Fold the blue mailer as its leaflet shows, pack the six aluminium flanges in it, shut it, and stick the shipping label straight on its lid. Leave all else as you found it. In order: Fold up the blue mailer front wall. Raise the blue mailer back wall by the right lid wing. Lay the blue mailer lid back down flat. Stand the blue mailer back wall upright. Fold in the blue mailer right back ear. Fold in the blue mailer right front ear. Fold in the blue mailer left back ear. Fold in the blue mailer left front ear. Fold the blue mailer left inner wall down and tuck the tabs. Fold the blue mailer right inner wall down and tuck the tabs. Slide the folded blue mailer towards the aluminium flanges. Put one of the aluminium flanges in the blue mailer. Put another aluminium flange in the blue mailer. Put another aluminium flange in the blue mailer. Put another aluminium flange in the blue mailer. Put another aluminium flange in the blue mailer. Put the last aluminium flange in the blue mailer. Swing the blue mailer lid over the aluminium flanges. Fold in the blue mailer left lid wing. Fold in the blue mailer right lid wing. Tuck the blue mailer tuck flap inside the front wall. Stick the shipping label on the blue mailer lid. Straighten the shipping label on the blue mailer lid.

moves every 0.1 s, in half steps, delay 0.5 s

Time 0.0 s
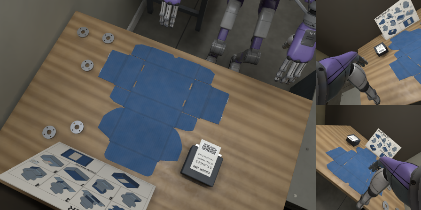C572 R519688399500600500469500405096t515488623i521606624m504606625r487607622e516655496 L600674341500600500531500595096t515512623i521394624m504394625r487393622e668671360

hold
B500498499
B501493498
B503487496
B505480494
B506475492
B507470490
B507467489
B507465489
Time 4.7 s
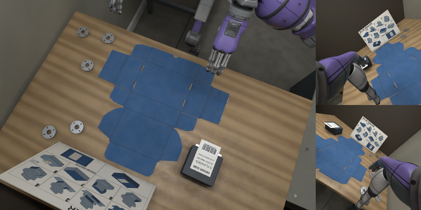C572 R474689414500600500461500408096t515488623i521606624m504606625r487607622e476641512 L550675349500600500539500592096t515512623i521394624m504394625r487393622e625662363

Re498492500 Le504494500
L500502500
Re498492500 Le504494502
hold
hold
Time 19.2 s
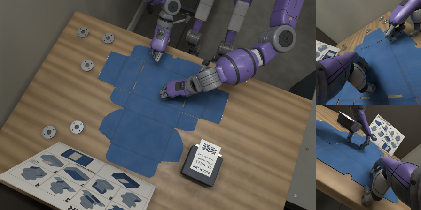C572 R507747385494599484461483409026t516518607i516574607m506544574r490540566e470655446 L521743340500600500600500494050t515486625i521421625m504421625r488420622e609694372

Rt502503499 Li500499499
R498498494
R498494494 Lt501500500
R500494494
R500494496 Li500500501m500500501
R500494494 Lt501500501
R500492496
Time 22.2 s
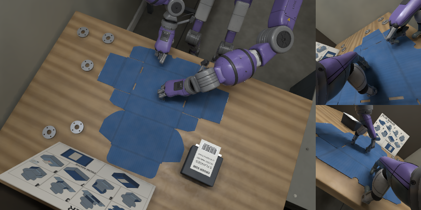C572 R512745384496599490463489408025t516519607i516574607m506544574r490540566e472654443 L519742341501600500600499492067t515494624i521413625m504413625r488412622e606694372

R500508500 L502506500
Lt500504499i500495499m500493500
L500506502m500494500
hold
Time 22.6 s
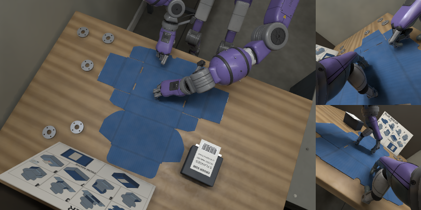C572 R513746383497600493464493407025t516519607i516574607m506544574r490540566e472653442 L515742340501600500599499489078t515500625i521407625m504406625r488406622e601692373

Lm500496500
L500506500
L500512500
L500516500
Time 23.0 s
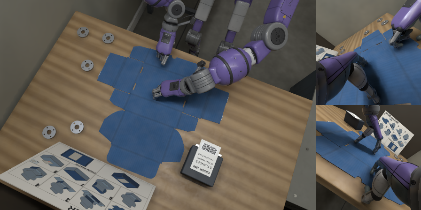C572 R513747384497600493464493407025t516519607i516574607m506544574r490540566e472654441 L516743340500600500599500489096t515512623i521395624m504396625r487393622e601692374

L500522502
L502524502m499497500
L502526502
L502526502
L502528502
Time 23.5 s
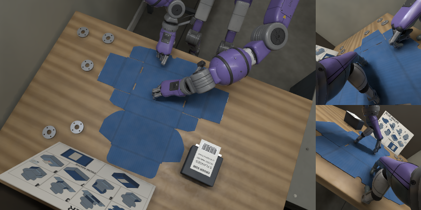C572 R513747384497600493464493407025t516519607i516574607m506544574r490540566e472654441 L515743340499600500599501489096t515512623i521394624m505393625r488393622e601693374

R498502498 Lm498497501
hold
L502530502t500498501m498496501
hold
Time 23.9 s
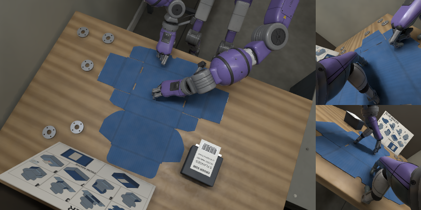C572 R513747384497600493464493407025t516519607i516574607m506544574r490540566e472654441 L515743340497600499599503489096t515513623i521394624m505394625r488393622e602693374

Lt501497501
Lm498495501
Lm497495501
Lm497494501
Lt501496501
L504530500
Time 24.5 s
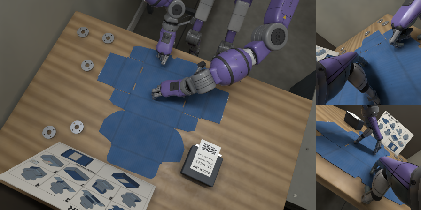C572 R513747384497600493464493407025t516519607i516574607m506544574r490540566e472654441 L515743340497600499599503489096t515514622i521394624m505395625r488393622e602694374

R498504498 Lm497494501
R498506500 Lm497494501
R498506500 Lt500495502
R498506498
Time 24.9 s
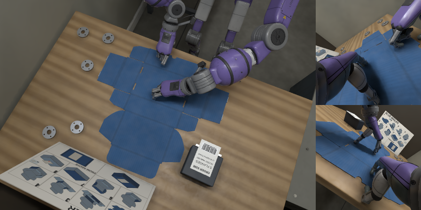C572 R513747384497600493464493407025t516519607i516574607m506544574r490540566e472654441 L515743340497600499599503488096t515514622i521394624m504395625r488393622e602694374

R498506498 Lm496493501
R498502498 Lt500495501
hold
Lm496493500
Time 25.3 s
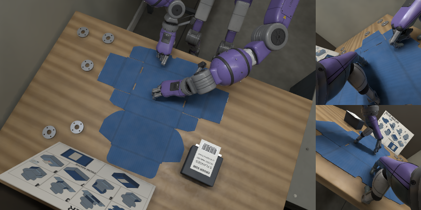C572 R513747384497600493464493407025t516519607i516574607m506544574r490540566e472655441 L515743340497600499599503488096t515513622i521394624m505394625r488393622e602694374

Lm496493500
hold
Lt500494502
hold
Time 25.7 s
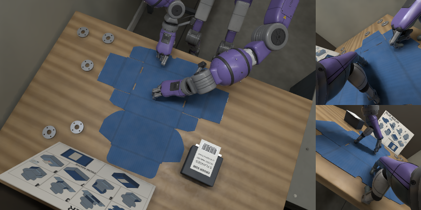C572 R513748384497600493464493407025t516519607i516574607m506544574r490540566e472655441 L515743340496600499599503488096t515512623i521394624m505394626r488393622e602694374

L502530502t500493502
Lm495492499
R498502502 L500530504t500494501 B501501500
R496502506 L498530508 B502503500
R492502510 L496528514t501495501 B504505500
R490502514 L492528518t501496501m498497501 B507507500
R488502518 L490528522t502496501m499498501 B509509500
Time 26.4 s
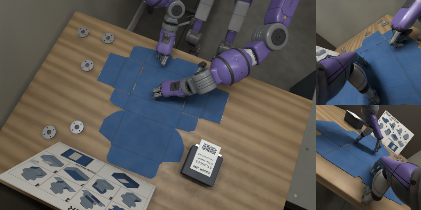C572 R513748384497600493464493407025t516519607i516574607m506544574r490540566e472655441 L515743340496600499599503488096t515512623i521394624m504394626r488393622e602694374

R486504520 L488528526m500499501 B509510500
R486502522 L490528528t502496501m500502501 B509510500
R486502526 L490528528m500503501 B509510500
R486502522 L490528526m501505502 B509510500
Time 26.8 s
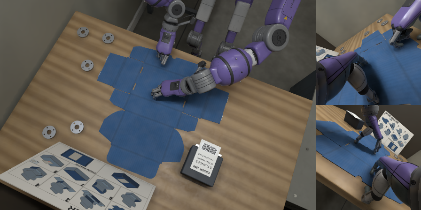C572 R513748384497600493464492407025t516519607i516574607m506544574r490540566e472655441 L515743341498600499599502488096t514512623i521394624m501390625r488393622e603694373

R488502520 L490528524m501506502 B508509500
R490502516 L494528520m501507502 B507508500
R492502512 L496528516m501508502 B505506500
R494502506 L500528512m501509502
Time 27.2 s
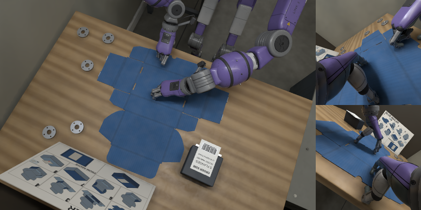C572 R513748384497600493464492407025t516519607i516574607m506544574r490540566e472655441 L515744340498600499599502489096t515512623i521394624m502388624r488393622e605695368

Lm501509503
L504528504m501510503
Lt501495501m502512503
L504530504t501495501m502512503
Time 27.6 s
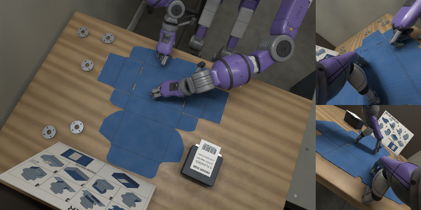C572 R513748384497600493464493407025t516519607i516574607m506544574r490540566e472656442 L515744340498600499599502489096t516513622i521394624m503388624r488393622e607696363

Lm502513503
Lm503514503
Lm503515504
Lm503516504
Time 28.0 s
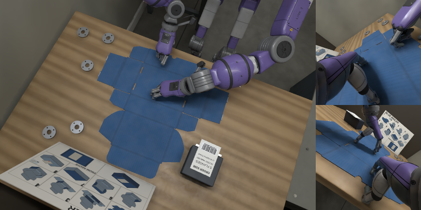C572 R513748384497600493464493407025t516519607i516574607m506544574r490540566e472656442 L515744340498600499599502489096t515513622i521394624m503389624r488393622e607696363

Lm503517504
Lm503517503
Lm503517503
Lm503518503
Lm503519503
hold
Lm503520503
Rt500500499
Lm504521503
Lt500495501
Lm504522503
Rt501500501
Lm503523502
Lt500495501
hold
R498502496
R496504492
R496506490 Lt500495501
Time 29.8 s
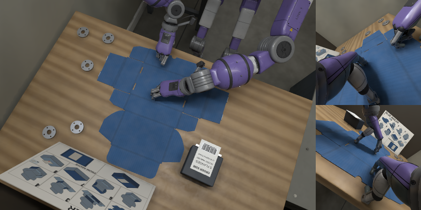C572 R513748384497600493464493407025t517519606i516574607m506544574r490540566e472656442 L514743340497600499599503490096t515513622i521394624m504393625r488393622e607696363

R496504492t499500500
R494504492
R494504490 Lt501495501m501519503
R496504490
R494504490 Lm501518503
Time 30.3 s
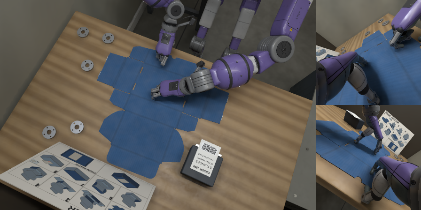C572 R513748383497600493464493407025t517519606i516574607m506544574r490540566e472656442 L514743340497600499599503489096t515513622i521394624m505395625r488393622e607696363

R494502488 Lt501495501
R492502486
hold
R498502498500500500500t500503499 Lm502517502
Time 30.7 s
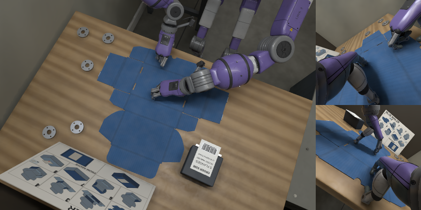C572 R512748382497600494464493407025t516519606i516574607m506544574r490540566e473655441 L514743341497600499599503489096t515512622i521394624m505395625r488393622e607696363

Lt502496501
Rt500503498 Lm502516502
R498502496t501503498 Lm501516503
Lm501515503
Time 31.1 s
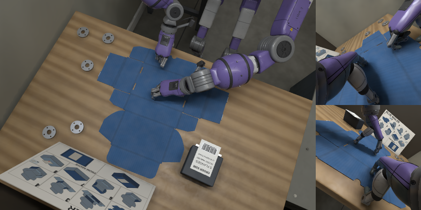C572 R512748382498600494464493407027t516517607i516574607m506544574r490540566e473655441 L514743341497600499599503489096t514512622i521394624m504395626r488393622e607696363

hold
Rt500502500i500498500r500500499
Rt500504499i501496499m500500497r500500497 Lm501514502
Ri501495499
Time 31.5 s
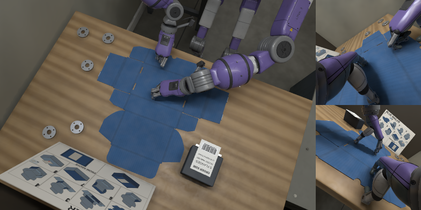C572 R512748382498600494464494407026t516518606i516575607m506544574r490540566e473655441 L514743341497600499599503489096t515512622i521394624m505395625r488393622e607696363

Rt500504499i500497499m500500497r500500497 Lm501513502
Rt501500500i499503501m500500502r500500502 Lt502496501
hold
Lm501512502
Rt500501500
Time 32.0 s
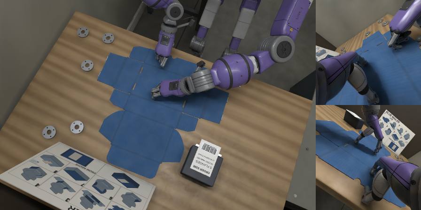C572 R512748382498600494464493407025t516519606i517573607m506544574r490540565e473655441 L514743341496600499599503489096t515512622i521394624m504395626r488393622e607696363

hold
Lt503496501m501511502
Rt500502499
hold
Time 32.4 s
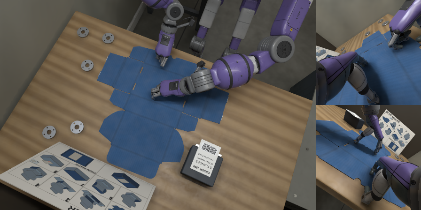C572 R512748382498600494464494407025t517519607i517573607m506544573r490540565e473655441 L514743341497600499599503489096t515512622i521394624m504395626r488393622e607696363

Lm501511502
Lm501510502
hold
Rt501502499
Lm500510502
Lm500509502
hold
Rt501503498
hold
hold
Lm501508502
Ri500500501
hold
Rt502503499 Lt504496501
Lm501508502
Rt503503498 Lm501507502
Ri500501501
Rt504503498
Rt503502498
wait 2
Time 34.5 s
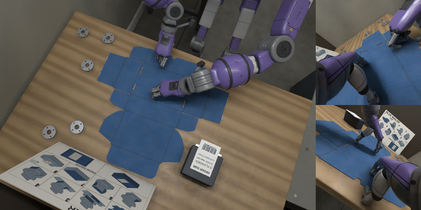C572 R512748382498600494464493407025t518519606i516574608m506544574r490540566e473655442 L514743341497600499599503489096t515511622i521394624m504394625r488393622e607696363

hold
R498502492496500502500i499500500 Lm501507503
R496500490492502504500
R496500490492502502500 Lt504497501
Lm501506502
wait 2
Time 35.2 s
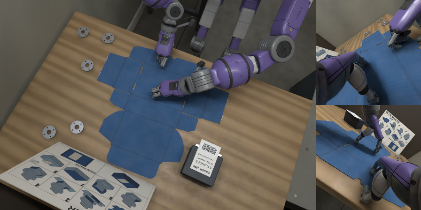C572 R512748382497600493465492407025t520519606i516575608m506544574r490540566e472656442 L514743341497600499599503489096t515511622i521394624m504394625r488393622e607696363

R496500490
R496498490t500502499 Lm500506502
hold
R498496490
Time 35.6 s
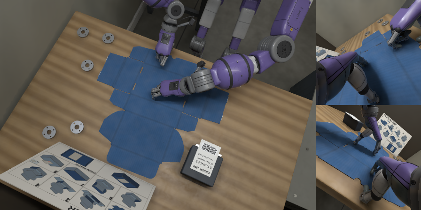C572 R512747382496599490464489407025t520519606i516575608m506544574r490540566e472657442 L514743341497600499599503489096t515511623i521394624m504394625r488393622e607696363

R498494490 Lm500505502
R496494490
R496494490
R496494490 Lt505497501
R496494490
R496494490
R496492490
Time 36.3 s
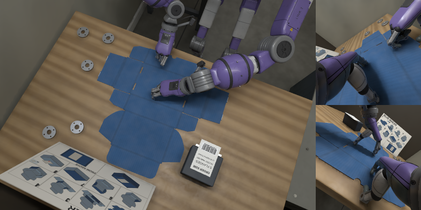C572 R512747382496599490464489407026t520519606i516575608m506544574r490540566e472656442 L514743341497600499599503488096t515511623i521394624m504394625r488393622e607696363

R496492490t500503498 Lm501504502
hold
hold
Rt500503497
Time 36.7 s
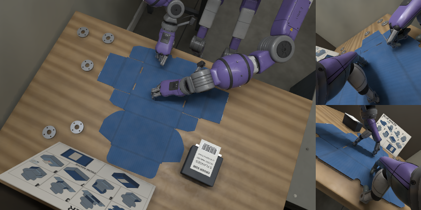C572 R512746382496599490464489407026t520518606i516575608m506544574r490540566e472656443 L514743341497600499599503488096t515511623i521394624m504394625r488393622e607696363

hold
Lm500504501
Lt504498500
hold
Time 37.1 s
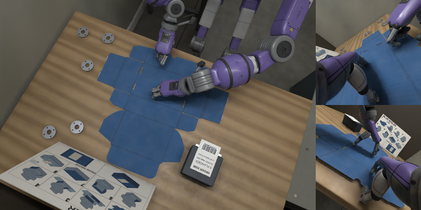C572 R512745382496599490464489407026t520519606i516575608m506544574r490540566e472655443 L514743340497600499599503488096t515510623i521394624m504394625r488393622e607696363

Lt504497501
Lt504497501
Lm501504502
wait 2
Lm501504503
hold
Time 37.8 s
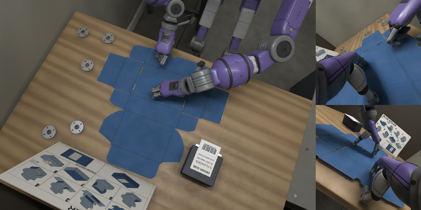C572 R512745382496599490464489407025t520519606i516575608m506544574r490540566e472655443 L514743341498600499599502489096t515510623i521394624m504394625r488393622e607696363

Rt499503498
hold
hold
Rt499503497
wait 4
Rt500502498
hold
Lm500504501
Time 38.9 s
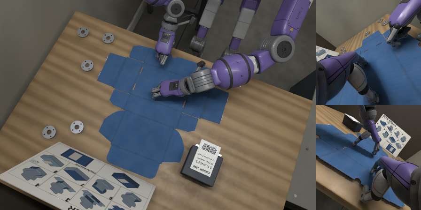C572 R512745382496599490464489407025t520519606i516575608m506544574r490540566e472655443 L515743341497600499599503489096t515510623i521394624m504394626r488393622e607696363

hold
R496496488
R496492488
R496490488t500502498
R494488486
R494486484
R494484484t500502498 Lm501504502
R494482482
R492482482
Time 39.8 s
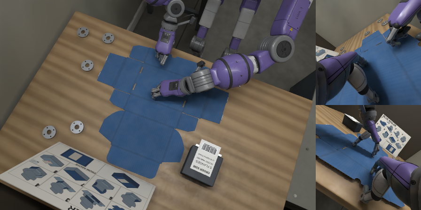C572 R512744382496599490464489407025t520519606i516575608m506544574r490540566e472655444 L515743341498600499599502489096t515510623i521394624m504394625r488393622e607696363

R492482480
R492482480
R492482480
R492484480 Lm501504503
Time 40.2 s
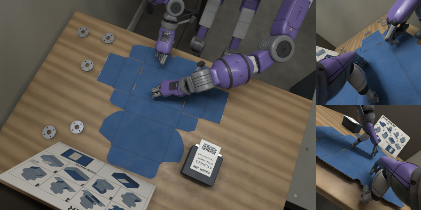C572 R512742381496599490464489407026t520519606i516575608m506544574r490540566e472653444 L515743341498600499599502489096t515510623i521394624m504394625r488393622e607696363

R494488488t498499501
R494486488
R492488486t497498502
R492490482 L506534502
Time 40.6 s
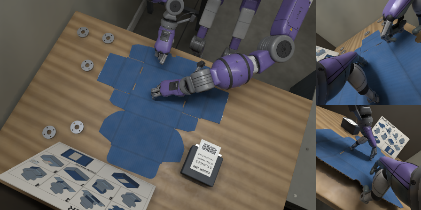C572 R512738380496599490464489407026t520519606i516575608m506544574r490540566e472650445 L515743341498600499599502489096t515510623i521394624m504394625r488393622e607696363

R492492482
R492494482
R494496488 L506532502
Lm500504501
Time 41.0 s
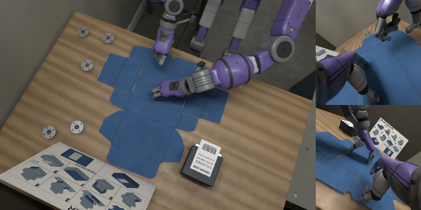C572 R510735376496599489464488407024t518521605i516575608m506544574r490540566e473648445 L515743340497600499599503489096t516510623i521394624m504394626r488393622e607696363

hold
R498502498
hold
Lm499504502
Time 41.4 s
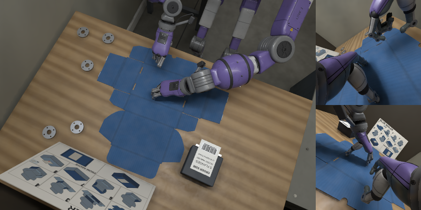C572 R509733373496599489464488407025t517520607i516575608m506544574r490540566e473646444 L515743340497600499599503489096t516510623i521394624m505394626r488393622e607696363

hold
hold
hold
hold
